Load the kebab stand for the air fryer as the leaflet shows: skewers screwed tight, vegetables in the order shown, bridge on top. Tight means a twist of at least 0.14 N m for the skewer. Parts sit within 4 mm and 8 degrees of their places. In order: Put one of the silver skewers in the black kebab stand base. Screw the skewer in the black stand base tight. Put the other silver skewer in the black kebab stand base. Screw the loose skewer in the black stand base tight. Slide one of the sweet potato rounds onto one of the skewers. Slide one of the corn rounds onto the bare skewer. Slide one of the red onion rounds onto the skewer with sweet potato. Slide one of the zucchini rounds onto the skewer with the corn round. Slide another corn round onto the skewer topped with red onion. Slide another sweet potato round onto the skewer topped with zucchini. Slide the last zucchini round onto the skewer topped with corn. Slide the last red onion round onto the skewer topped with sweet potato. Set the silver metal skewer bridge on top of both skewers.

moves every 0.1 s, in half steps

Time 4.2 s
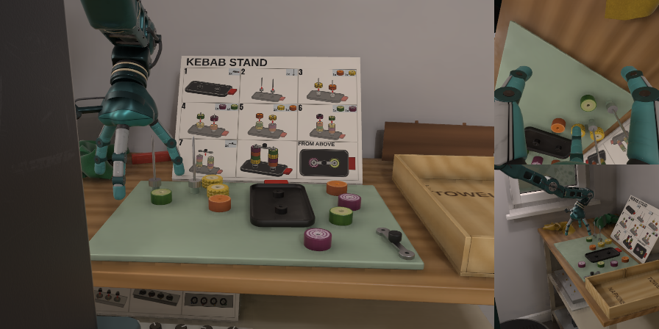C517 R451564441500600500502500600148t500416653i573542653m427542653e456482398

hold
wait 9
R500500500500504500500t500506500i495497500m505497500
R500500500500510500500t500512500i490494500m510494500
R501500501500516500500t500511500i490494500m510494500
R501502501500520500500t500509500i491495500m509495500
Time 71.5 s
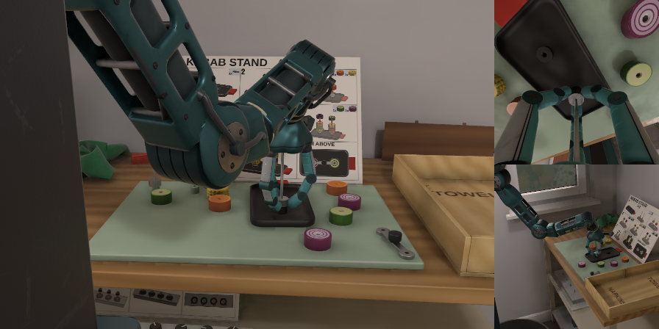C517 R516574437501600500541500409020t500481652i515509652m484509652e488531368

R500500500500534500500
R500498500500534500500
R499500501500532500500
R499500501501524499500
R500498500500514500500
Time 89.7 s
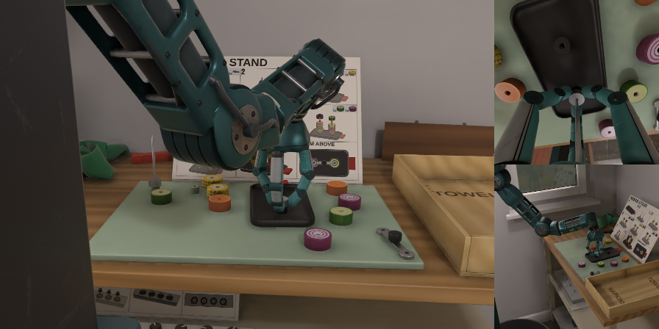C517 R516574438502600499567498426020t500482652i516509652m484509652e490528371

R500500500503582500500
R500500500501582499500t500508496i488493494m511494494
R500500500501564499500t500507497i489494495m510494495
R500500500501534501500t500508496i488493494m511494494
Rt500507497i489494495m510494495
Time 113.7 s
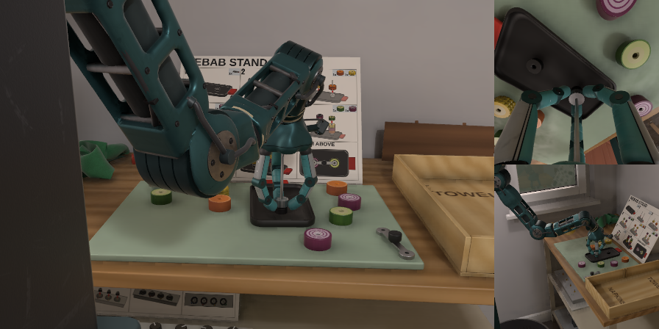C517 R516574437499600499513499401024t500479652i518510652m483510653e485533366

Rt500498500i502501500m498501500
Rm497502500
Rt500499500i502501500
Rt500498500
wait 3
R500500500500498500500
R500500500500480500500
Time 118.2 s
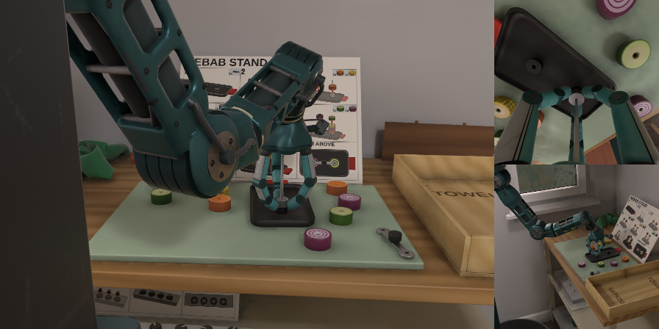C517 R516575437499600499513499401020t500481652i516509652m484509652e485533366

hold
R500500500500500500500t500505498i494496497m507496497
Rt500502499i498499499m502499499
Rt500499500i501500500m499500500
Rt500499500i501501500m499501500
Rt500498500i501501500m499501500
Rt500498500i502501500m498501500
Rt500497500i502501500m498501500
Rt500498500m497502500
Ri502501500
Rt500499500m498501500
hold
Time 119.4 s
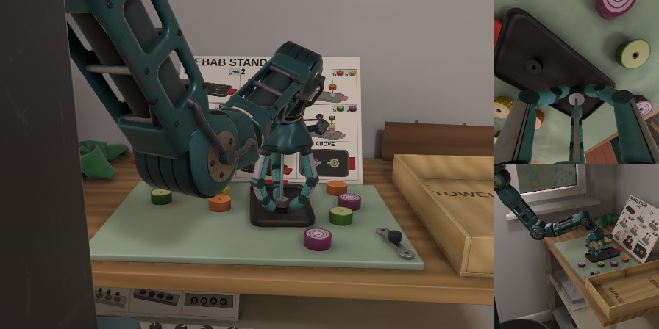C517 R516575437499600499513499401031t500476652i521512652m479512652e485533366

hold
hold
R500500500500488500500
R500500500500468500500
R500500500500452500500
R500500500500446500500
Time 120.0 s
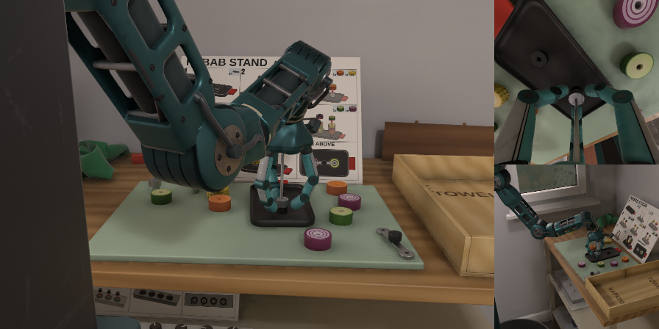C517 R516575437499600499531499405031t500476652i521512652m479512652e487532367

R500500500500446500500
R500500500499446501500
R501500501497446500500
R501500501499446499500
R499500501500446500500
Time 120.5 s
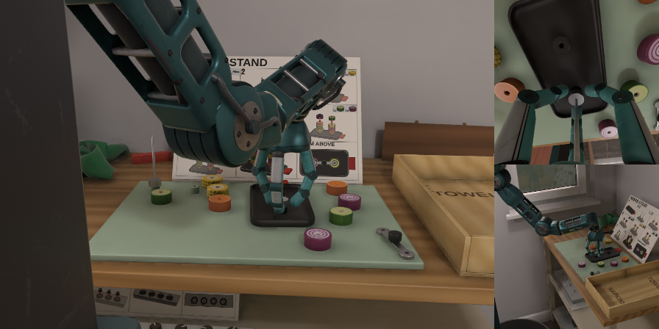C517 R516575438501600498575498434031t500476652i521512652m479512652e492527372

R499500501499458501500
R500500500499478501500
R500500500
hold
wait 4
Rt500504500i497498500m504498500
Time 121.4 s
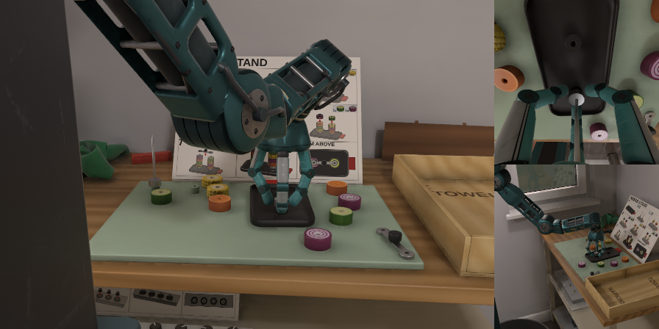C517 R516575438501600498584498446031t500476652i521512652m479512652e494524375

hold
Rt500504500i497498500m504498500
Rt500504500i496498500m504498500
Rt500504500m504498500
Rt500499500i496498500m501500500
Rt500503498i496498498m505497497
Rt500508496i491495495m510494494
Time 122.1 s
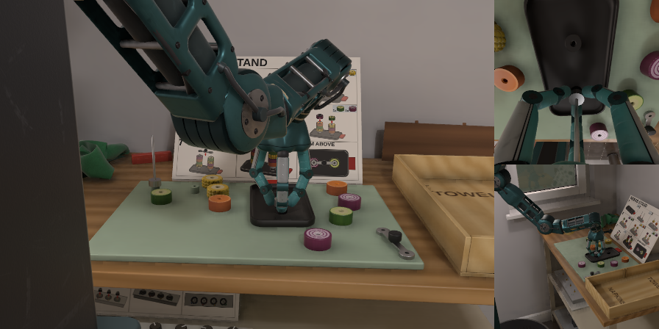C517 R516575438501600498584498446021t500480652i516509652m484509652e494524375

Ri491495495
hold
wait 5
R500500500500518500500
R500500500501548499500
R499500499501572499500
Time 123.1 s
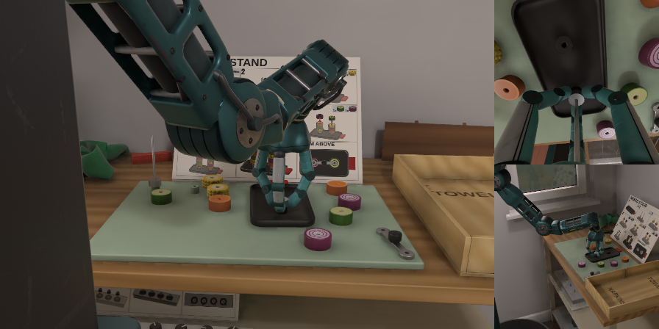C517 R516575438501600498571498429020t500481652i516509652m484509652e492526373

R499500499501580501500
R499500499501582501500
R499500499501582499500t500509496i490494494m511493494
R500500500501564499500t500510496i488493494m513493494
R500500500501534499500m513492493
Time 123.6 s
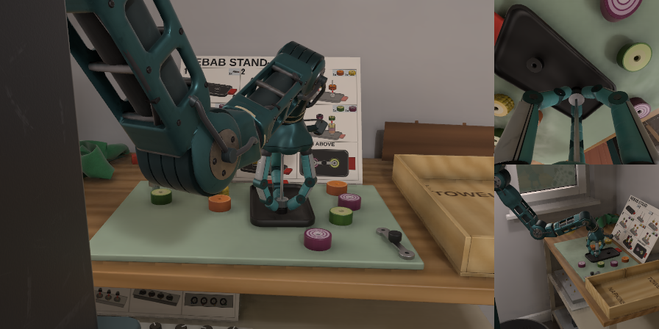C517 R516575437499600499514499401020t500482652i516509652m484509652e485533366

Ri488493494
Rt500506497i492495496m509495495
hold
R500500500500500500500t500503499i496498498m505497498
Rt500501500i499500500m501500500
Rt500499500i501500500m499500500
Rt500499500i501501500m499501500
Rt500498500i502501500m498501500
Rt500497500i502501500m498501500
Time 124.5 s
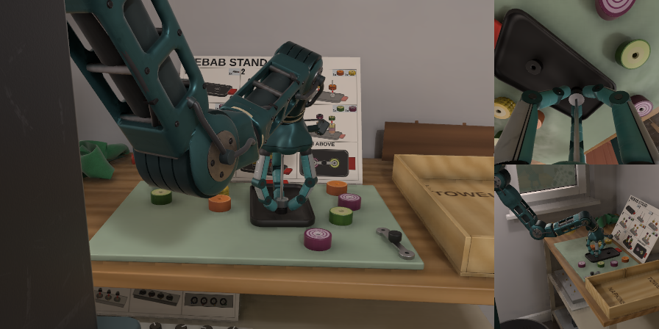C517 R516575437499600499512499401024t500479652i518510652m482510652e485533366

Ri502501500m498501500
Rt500498500i502501500m498501500
Ri502501500m498501500
Rt500499500
Rt500499500
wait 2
R500498500
hold
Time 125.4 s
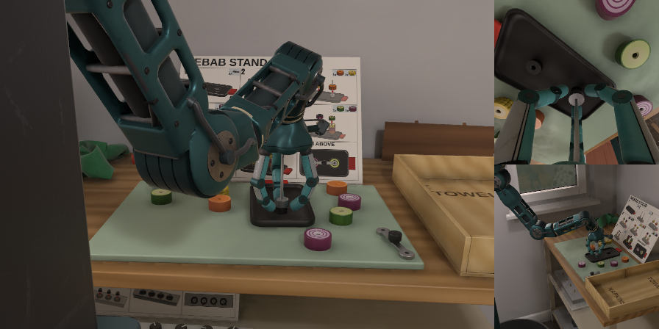C517 R516575437499600499512499401031t500476652i521512652m479512652e485533366

hold
hold
R500500500500488500500
R500500500500468500500
R500500500500452500500
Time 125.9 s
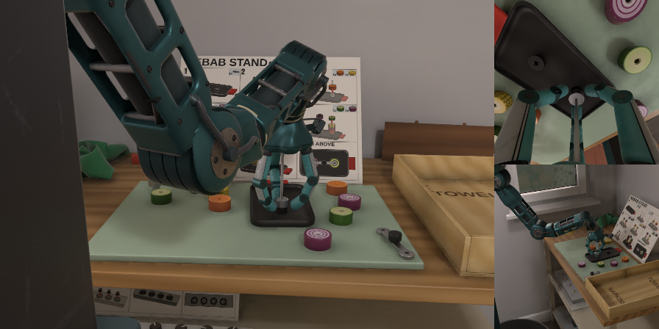C517 R516574437500600499526499403031t500476652i521512652m479512652e486533366

R500500500500446500500
R501498501500446500500
R501500501497446500500
R500500500497446500500
R499500499499446501500
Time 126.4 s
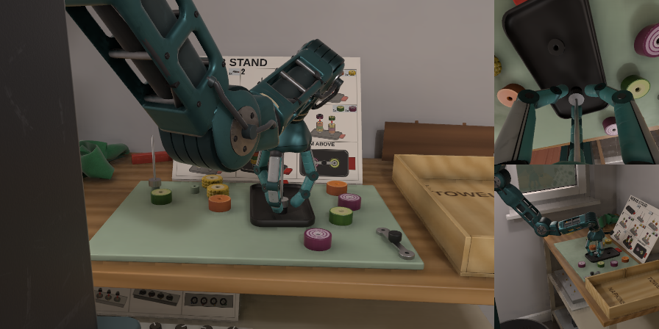C517 R516574438501600498568498427031t500476652i521512652m479512652e491528371

R500500500500446500500
R500498500500458500500
R499500499500478500500
R499500499
R500500500
hold
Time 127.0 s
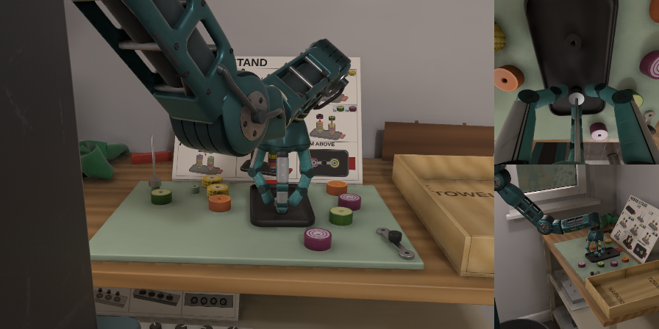C517 R516574438501600498584498446031t500476652i521512652m479512652e493525374

hold
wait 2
Rt500505500i496498500m504497500
hold
Rt500505500i496498500m504497500
Rt500505500i496498500m505497500
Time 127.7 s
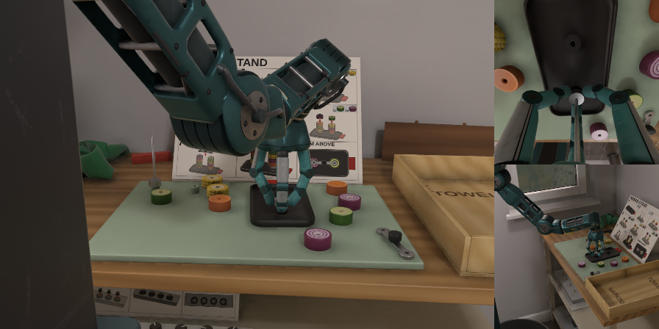C517 R516574438501600498584498445023t500480653i517510652m483510653e493524374

Rt500499500i496498500m505497500
R500500500t500502499i498499499m503498499
Rt500507497i493496496m508495495
Rt500511495i488493493m513493492
Rt500512495i487492493m514492492
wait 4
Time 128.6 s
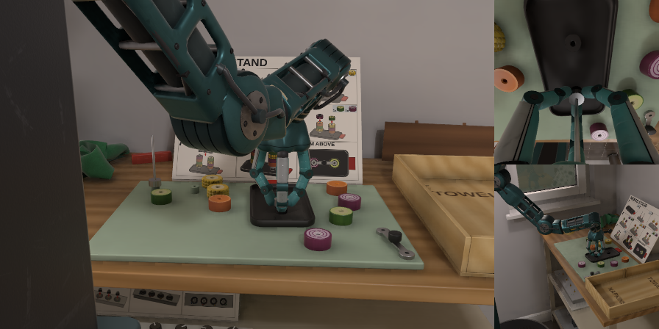C517 R516574438501600498584498445019t500482652i516509652m485509652e493525374

hold
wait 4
R500500500500518500500
R500500500500548500500
R500500500500572500500
R500500500501580501500
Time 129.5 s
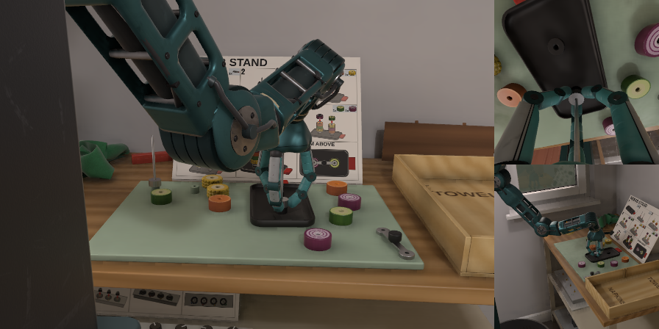C517 R516574437500600498559498419019t500481652i516509652m485509652e491528371

R500500500503582500500
R500500500501582499500
R499500501501564499500
R499498501500534500500
hold
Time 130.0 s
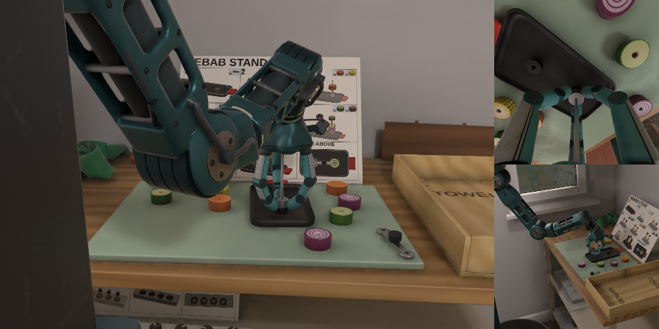C517 R516574437499600499512499401019t500482652i516509652m485509652e485533366

R500500500500500500500
hold
Rt500505498i493496497m507496497
Rt500501500i499500500m500500501
Rt500499500i501500500m499500500
Rt500499500i501501500m499501500
Rt500498499i502501499m498501499
Rt500497499i502501499m498501499
